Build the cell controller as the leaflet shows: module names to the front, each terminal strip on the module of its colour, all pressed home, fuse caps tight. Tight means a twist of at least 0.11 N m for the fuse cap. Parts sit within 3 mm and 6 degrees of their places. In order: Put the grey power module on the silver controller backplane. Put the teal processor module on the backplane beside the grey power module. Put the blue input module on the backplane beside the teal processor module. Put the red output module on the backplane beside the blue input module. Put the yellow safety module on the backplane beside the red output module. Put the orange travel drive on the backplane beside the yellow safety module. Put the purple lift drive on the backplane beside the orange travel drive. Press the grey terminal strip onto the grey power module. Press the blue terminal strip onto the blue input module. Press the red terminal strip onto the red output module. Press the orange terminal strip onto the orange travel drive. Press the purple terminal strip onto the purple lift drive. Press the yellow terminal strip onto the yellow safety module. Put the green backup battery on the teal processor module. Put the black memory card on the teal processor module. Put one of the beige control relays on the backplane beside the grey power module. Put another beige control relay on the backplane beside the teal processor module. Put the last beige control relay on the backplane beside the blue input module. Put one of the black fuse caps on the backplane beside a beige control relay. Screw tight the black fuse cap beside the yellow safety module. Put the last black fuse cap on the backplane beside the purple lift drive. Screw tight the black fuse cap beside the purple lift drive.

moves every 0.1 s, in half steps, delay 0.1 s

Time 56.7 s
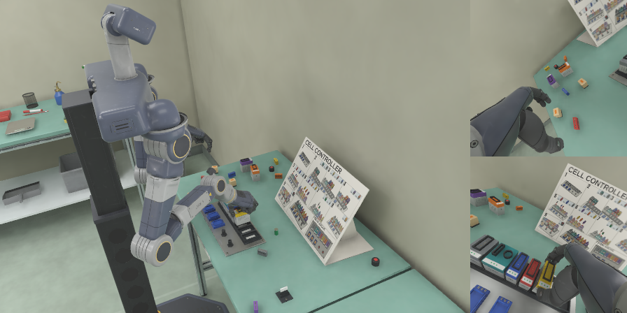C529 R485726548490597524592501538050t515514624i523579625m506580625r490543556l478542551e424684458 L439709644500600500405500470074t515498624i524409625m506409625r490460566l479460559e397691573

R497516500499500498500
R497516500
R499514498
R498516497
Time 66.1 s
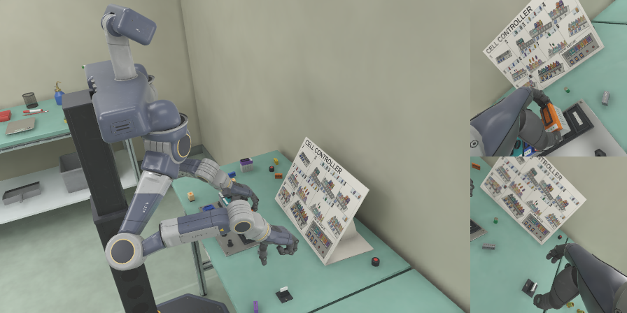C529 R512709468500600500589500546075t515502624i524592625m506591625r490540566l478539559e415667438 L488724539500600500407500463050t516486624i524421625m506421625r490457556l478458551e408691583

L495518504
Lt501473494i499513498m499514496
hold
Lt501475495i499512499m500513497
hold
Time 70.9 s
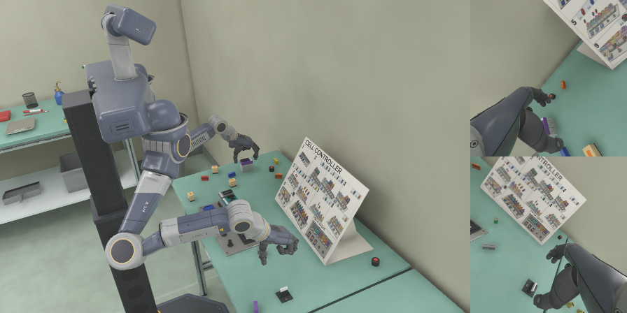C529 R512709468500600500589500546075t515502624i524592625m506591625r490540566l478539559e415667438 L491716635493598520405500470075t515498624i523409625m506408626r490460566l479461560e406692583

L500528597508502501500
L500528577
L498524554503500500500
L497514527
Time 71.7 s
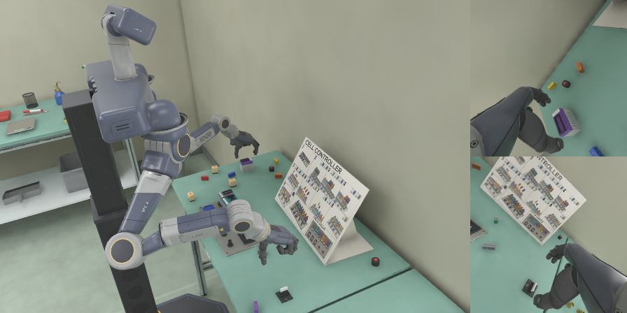C529 R512709468500600500589500546075t515502624i524592625m506591625r490540566l478539559e415667438 L492723654493597525404500471075t515498624i523409625m506408626r490460566l479461560e413691587

hold
L496524505
L497546510
L494554509498500501500
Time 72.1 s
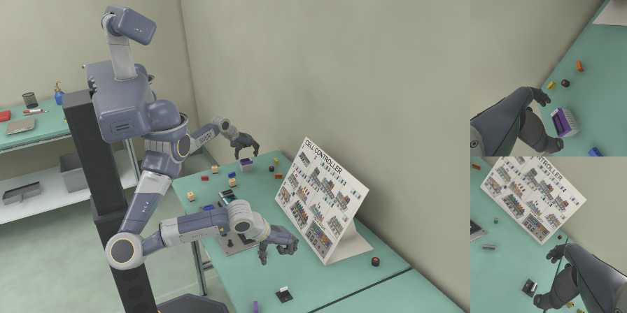C529 R512709468500600500589500546075t515502624i524592625m506591625r490540566l478539559e415667438 L491728654493597525404500471075t515498624i523409625m506408626r490460566l479461560e412691587

L496548508
L498528504
L498508501
hold
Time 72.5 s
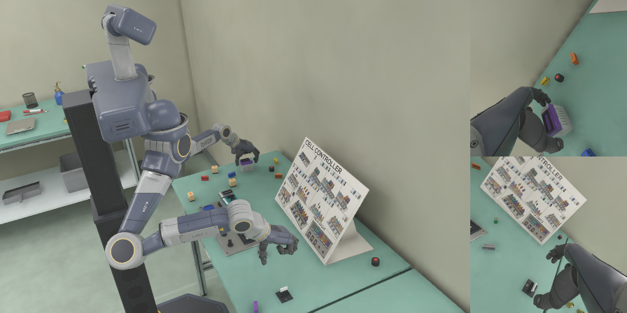C529 R512709468500600500589500546075t515502624i524592625m506591625r490540566l478539559e415667438 L491735655492597524404500471075t515498624i523409625m506408626r490460566l479461560e412691587

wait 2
Lt500491500i500508500m500508500
Lt500487500i500512500m500512500
Lt500488500i500512500m500512500
Lt500497500i500501500m500502499
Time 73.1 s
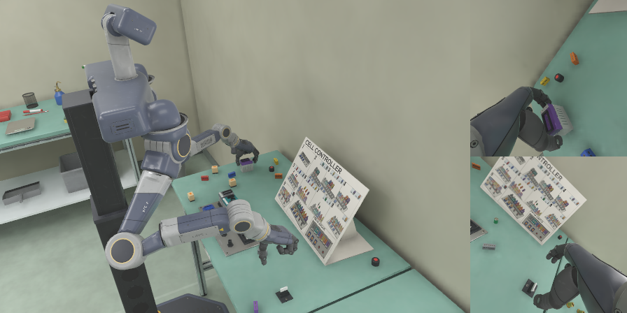C529 R512709468500600500589500546075t515502624i524592625m506591625r490540566l478539559e415667438 L491735655492597524404500471056t515489624i523418625m506417626r490460566l479461560e412691587

Lt501486498i500506499m500505498r500500498l500500498
Lt502470494i499513498m500512496r500500497l500500497
Lt503462490i498519497m500518495
Lr500500497l501500497
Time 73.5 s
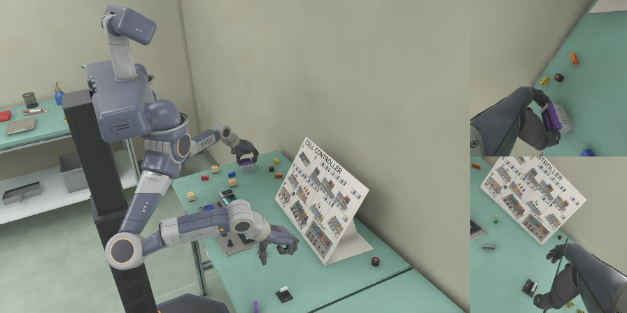C529 R512709468500600500589500546075t515502624i524592625m506591625r490540566l478539559e415667438 L491735655492597524404500471050t515485624i523420625m507419625r490460564l479461557e412691587

Lt503461489i498523496m499522495r500500497
Lt503462489m499521495l501499498
Lt503463489i499521496m499519495r500500497l500500498
Lt503467491i499517497m500516496l500500498
Lt502472494i499515498m500513497r499500497l500500498
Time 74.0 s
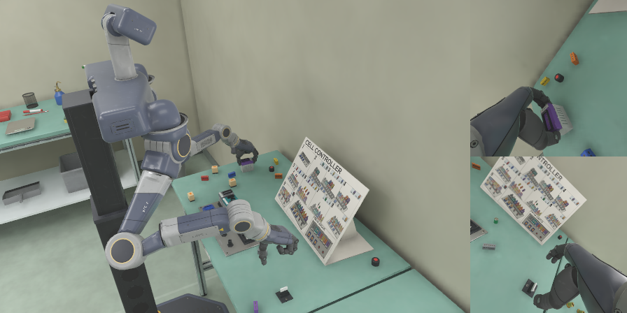C529 R512709468500600500589500546075t515502624i524592625m506591625r490540566l478539559e415667438 L491735655492597524404500471050t515486624i524421625m506421625r491460560l479461554e412691587

L497486500t502477496i499512499m500511498l500499498
L497464500t501479496i499511499m499510498r500499498
L506450481502504499500t501480497l500499499
L519450451504510499500t501481497i499511498m499510498r500499499l500499499
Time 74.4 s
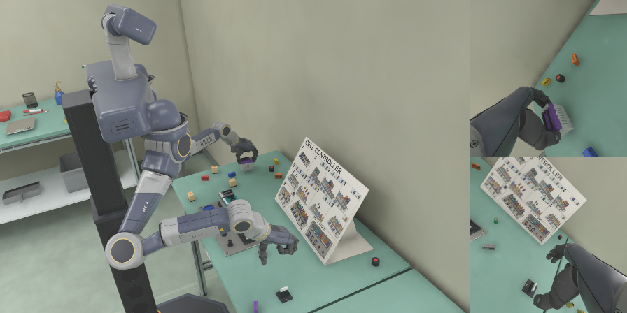C529 R512709468500600500589500546075t515502624i524592625m506591625r490540566l478539559e415667438 L491730655492597524404500471051t515486624i524420626m506420625r490459557l479460552e412691587

L528464430506524498500t502477496i499513498m500512497r499499499
L530482423506542495500t502472494i499514498m500513497r499498499l500499500
L527492423505556496500t502469493i499515497m500514496l500499500
L523490421505562496500i499516497
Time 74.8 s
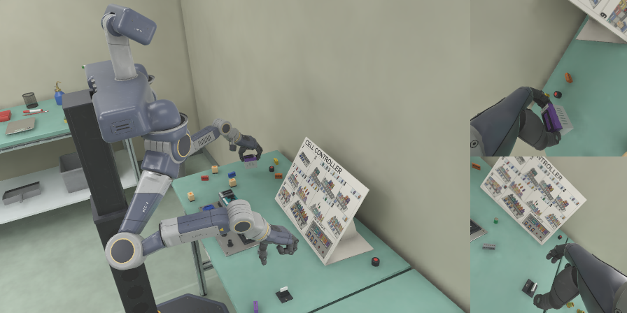C529 R512709468500600500589500546075t515502624i524592625m506591625r490540566l478539559e415667438 L498724640501595530400503494050t515486624i524421625m506421625r490458556l478459551e408691585

L518486417503564498500
L516480411503566498500i499515498
L512476404502566499500
L508472400502564499500
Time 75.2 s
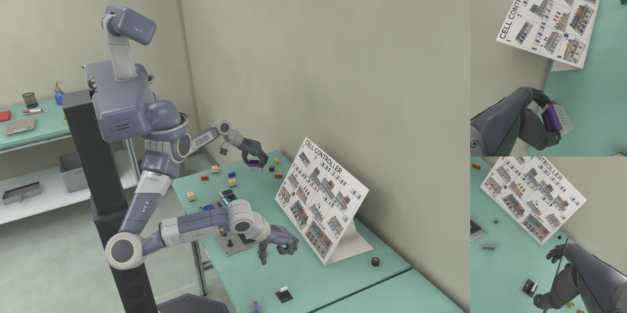C529 R512709468500600500589500546075t515502624i524592625m506591625r490540566l478539559e415667438 L503720621517594529409503542050t515486624i524421625m507421625r490457556l478458551e407691584

L504470398502562499500t502471494i498514498m499513497
L501470397502560499500t502472494
L500468398501558502500t502473494m499512497
L498466397501556502500i499513498
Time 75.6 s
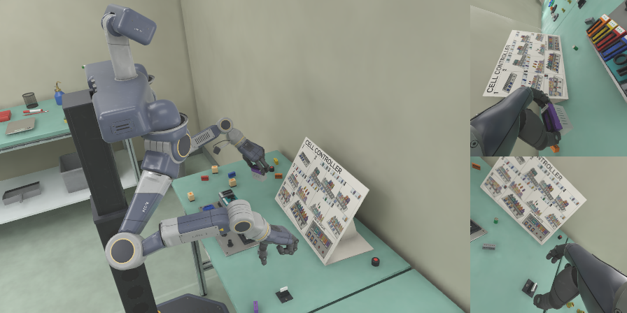C529 R512709468500600500589500546075t515502624i524592625m506591625r490540566l478539559e415667438 L504714599529594520437503578050t515486624i523421625m506421625r490457556l478458551e410691585

L496466396501556502500
L492468399503556500500
L492470402502554499500
L491472400501554502500
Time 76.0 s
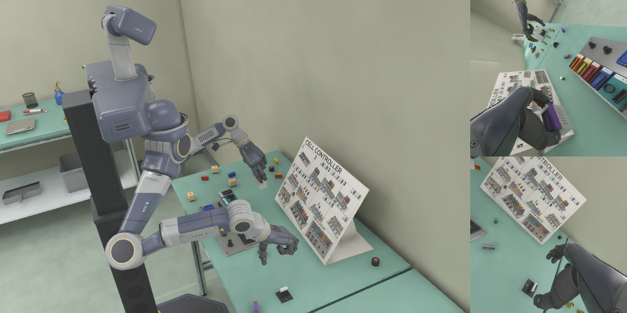C529 R512709468500600500589500546075t515502624i524592625m506591625r490540566l478539559e415667438 L504707576534594509475500597050t515486624i523421625m506421625r490457556l478458551e416690587

L488476397501556502500
L487480395501560502500
L485488399501562502500
L483498403502562503500
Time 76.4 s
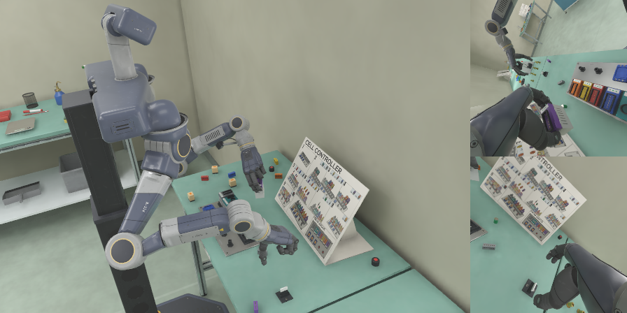C529 R512709468500600500589500546075t515502624i524592625m506591625r490540566l478539559e415667438 L502703552534594495519498598050t515486624i523421625m506421625r490457556l478458551e428687588

L480510415504564505500
L475524432502564506500
L473538450503564508500
L473548467505564506500
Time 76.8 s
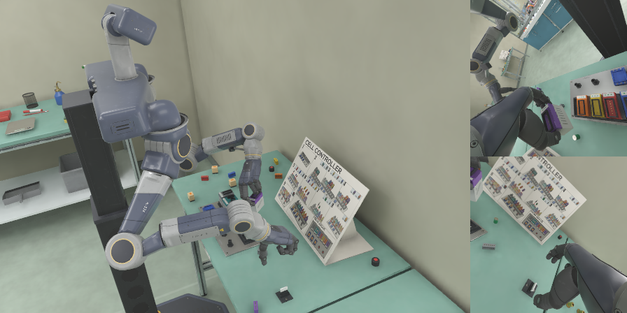C529 R512709468500600500589500546075t515502624i524592625m506591625r490540566l478539559e415667438 L497707535525595483562498578050t515486624i523421625m506421625r490457556l478458551e439682585

L478554484505562504500
L481560494505556504500
L487560499502542503500
L493556500500520500500
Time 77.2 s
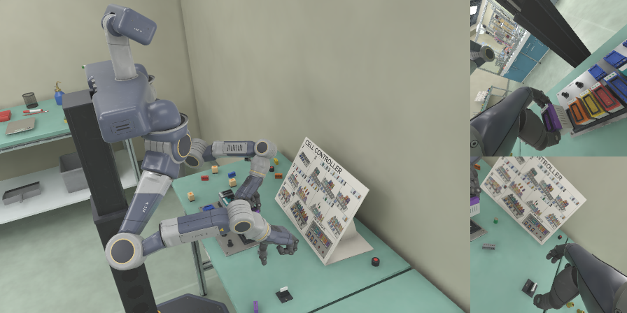C529 R512709468500600500589500546075t515502624i524592625m506591625r490540566l478539559e415667438 L492719531512597479590498544050t515486624i523421625m506421625r490457556l478458551e446678583

L497540502
L497518502
Lt501474495
hold
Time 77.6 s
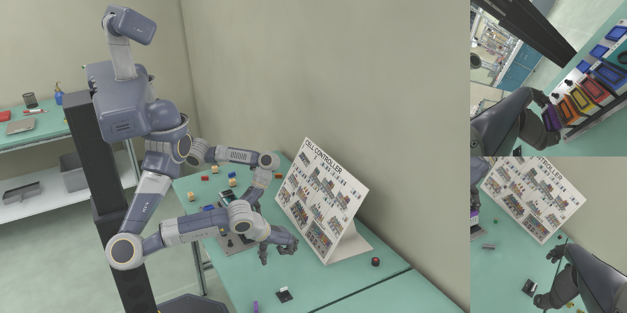C529 R512709468500600500589500546075t515502624i524592625m506591625r490540566l478539559e415667438 L492727531511597478592498539050t515486624i523421625m506421625r490457556l478458551e446678583

hold
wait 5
L494502499498500501500
L493508498496502501500
L493508498496502501500
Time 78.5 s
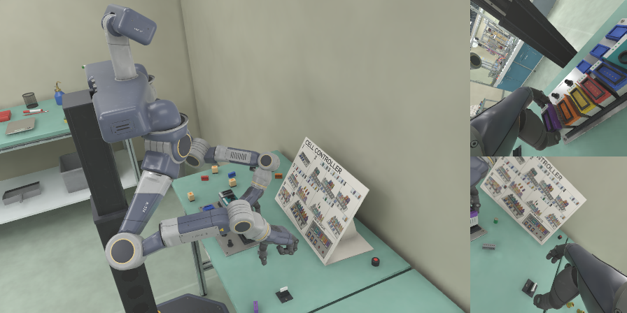C529 R512709468500600500589500546075t515502624i524592625m506591625r490540566l478539559e415667438 L491728530511597477592499539050t515486624i523421625m506421625r490457556l478458551e445678583

hold
L498498501
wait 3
L498500501
L498502501
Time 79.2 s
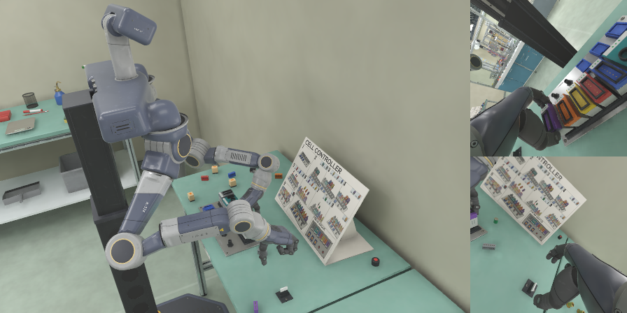C529 R512709468500600500589500546075t515502624i524592625m506591625r490540566l478539559e415667438 L491728530510596476592500539050t515486624i523421625m506421625r490457556l478458551e445678583

L497508500
L497512500
L497514502
L497516502
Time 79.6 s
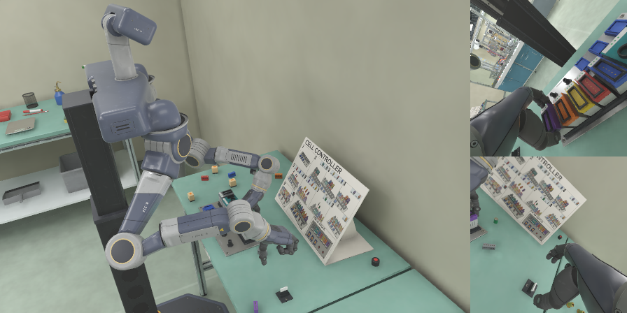C529 R512709468500600500589500546075t515502624i524592625m506591625r490540566l478539559e415667438 L491730530510596476592500539050t515486624i523421625m506421625r490457556l478458551e445678583

L498520501
L498522501t502472494i499514498
L497526502
L497530502t504469493i499516498m500515497
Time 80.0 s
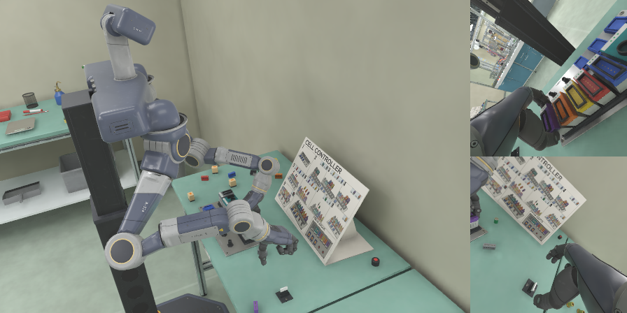C529 R512709468500600500589500546075t515502624i524592625m506591625r490540566l478539559e415667438 L492732530511596475592499539050t513486624i523421625m505420625r490457556l478458551e445678582

L497526502t504466491i499518497m500517496
L497524502t505464491i499519497m500517496
hold
Lt504465491i499518497
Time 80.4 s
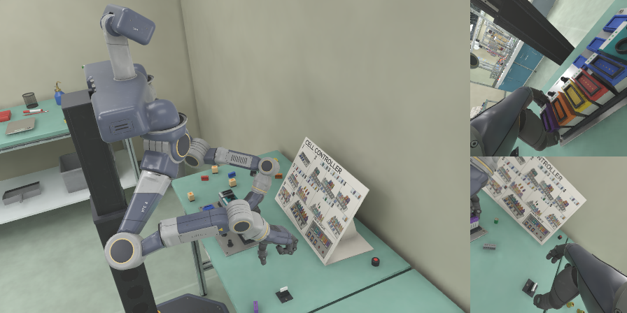C529 R512709468500600500589500546075t515502624i524592625m506591625r490540566l478539559e415667438 L492732530511596475592500539050t513485624i523421625m505421625r490457556l478458551e445678582

Lt504466491
Rt500499500i499502500m500494499
Rt500494501i496507501m499477491
Rt500490500i494511500m499457470
Rt500489498i493510498m500461456
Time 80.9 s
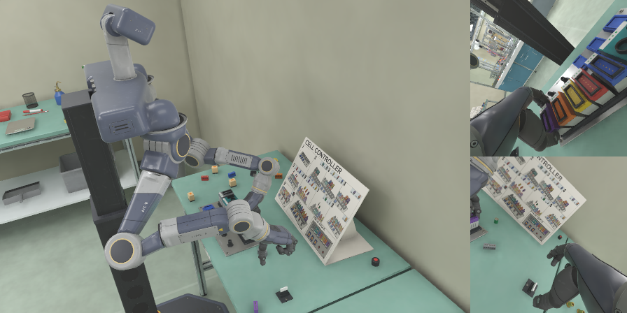C529 R512709468500600500589500546074t515498625i522598626m505574620r490540566l478539559e415667438 L492732530511596475592500539050t513485624i523421625m505421624r490457556l478458551e445678582

Rt500492498i495506498m501479465
hold
Rm501498493
Rm500500495
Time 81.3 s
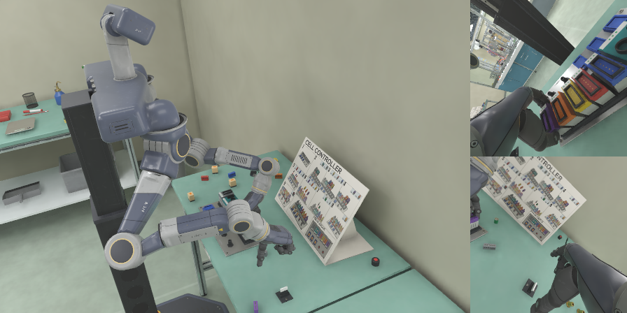C529 R512709468500600500589500546072t515488623i515606624m506543578r490540566l478539559e415667438 L492732530511596475592500539050t513485624i523421625m505421624r490457556l478458551e445678582

Rt500510501i500496501 Lt503474495i499513498m500512497
Rt500517502i500488502 L497518502t501491500i500505500m500504500
R500500503500502500500t500516501i500489501 L497512502t500501500i500499500m500499500
R495504516500512500500t500513500i500487500 L496506501t500502500i500498500m500498500
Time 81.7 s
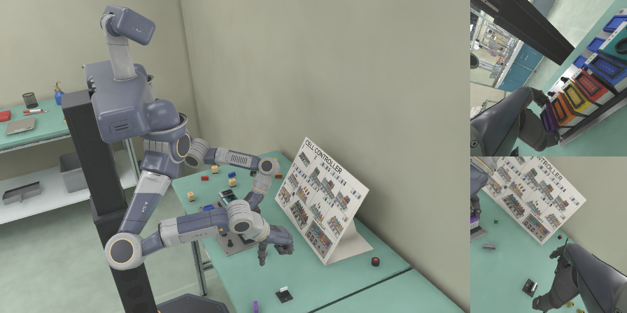C529 R512709468500600500589500546052t515502625i516595626m506544575r490540566l478539559e415667438 L491733530511596475592500539052t513487624i523420625m505420625r490457556l478458551e445679582

R489510536500524500500t500512500i500488500 L497498500t500503500i500497500m500497500
R481516559498536501500t500506500i500488500e479530553 L497492502t500503500i500496500m500496500
R476520575498548501500t500505500i500494500e480534567 L495486504t501511500i500489500m500489501r500500503l501502502
R476522582500554500500t500499500i499500500e484534569 L495470506t502509500i500492500m501492500r500501504l500501503
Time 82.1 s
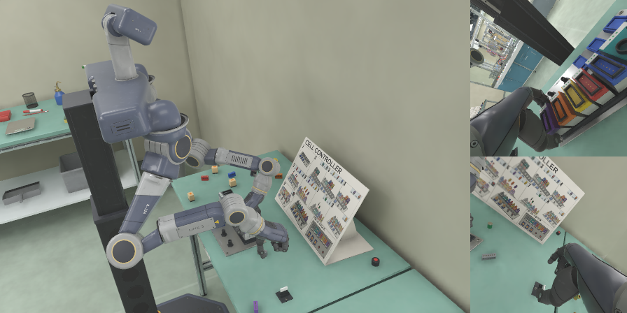C529 R509713479499600500598501521035t515512624i516581625m506544575r490540566l478539559e410673449 L491731530510596476592500538064t513492624i523414625m505413625r490457557l478459551e445679583

R476526582500554500500t500509499i500491499m500500499r500500499l501500499 L493454510500498500500i501495500m501495500r500502507l501502506
R476532582500554500500t500501500i500497500r500500501l501500500 L482450533500488500500t501501500r500501504l500501504
R478538581500556500500t501514498i501485498m500500498r500500499l500500499 L470458557501476502500r500499503
R477542577500554500500t500497500i500503500m500500501r500500501l500500501 L464468569504458502500r500500502l500500502
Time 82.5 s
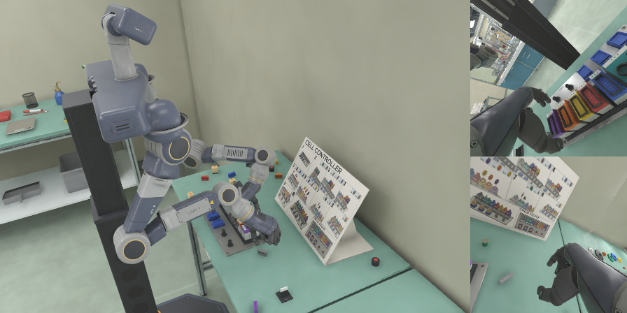C529 R504720497499600501598501480026t515518624i515575625m506544573r490540566l479539559e412680460 L488722537512597477588500547074t515498624i524409625m506409625r490459563l478461557e439682587

R478542568497550500500m500500501 L462476570504444502500r500500502
R485538551499538498500 L462480570504438505500
R491530534500526500500 L463482572504436505500r500501501l501500501
R493518518 L463484572504436505500r500501501
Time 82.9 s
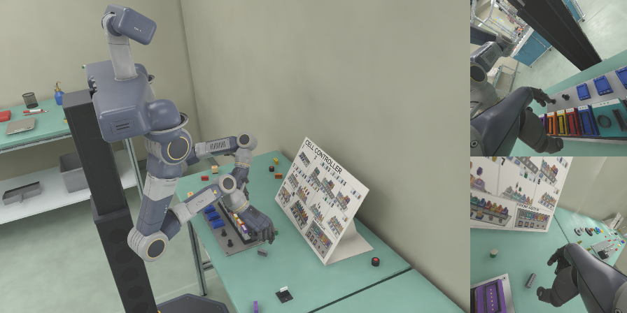C529 R501728509500600500588500452032t515514624i515579625m506544574r490540566l479539560e421686467 L481717554518597487559500581074t515498624i524409625m506409625r490459565l478461558e419689589

R495506504500504500500 L463484572504438505500
R497502500 L465486573502438506500r500500501l500500501
L463488575502436506500
L463488577502436506500
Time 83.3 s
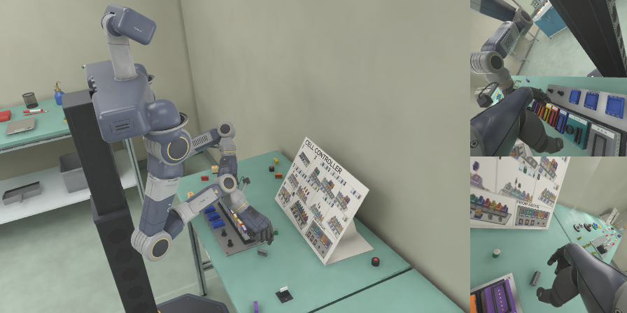C529 R501729509500600500587500451032t515514624i515579625m506544574r490540566l479539560e421686467 L473714570519598497514500599074t515498624i524409625m506409625r490460566l479461560e403692584

L463488577500438507500
L464490576500438507500
L463490577500438507500
L463490577499436506500
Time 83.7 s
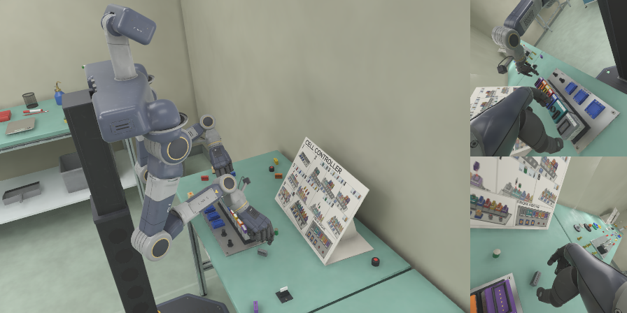C529 R501729509500600500587500451032t515514624i515579625m506544574r490540566l479539560e421686467 L465711588513599504467500594074t515498624i524409625m506409625r490460566l479461560e394691577

L463490577498436504500
L464492579496438505500
L464494579496438505500
L463496577498438504500
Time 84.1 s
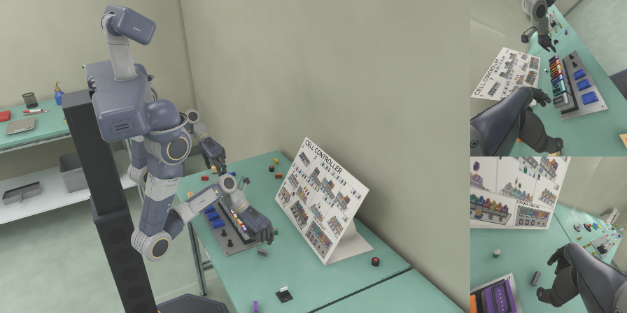C529 R501729509500600500587500451032t515514624i515579625m506544574r490540566l479539560e421686467 L457710605507600506427501568074t515498624i524409625m506409625r490460566l479461560e392690571

L464494576498436504500
L464494576495436504500
L464496576495438504500
L464496576497438502500
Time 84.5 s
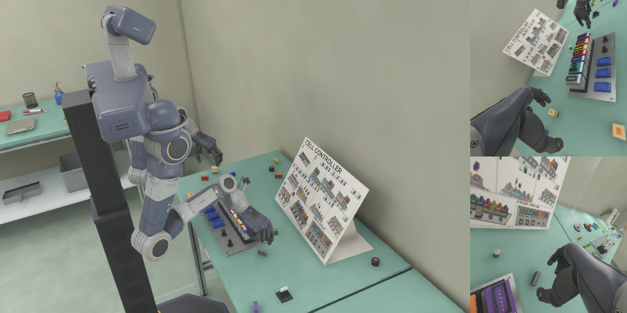C529 R501729509500600500587500451032t515514624i515579625m506544574r490540566l479539560e421686467 L449709622502600504404500526074t515498624i524409625m506409625r490460566l479461560e394690569

L466496575496438501500
L468498571496438501500
L470500567496442501500
L472500556497458500500
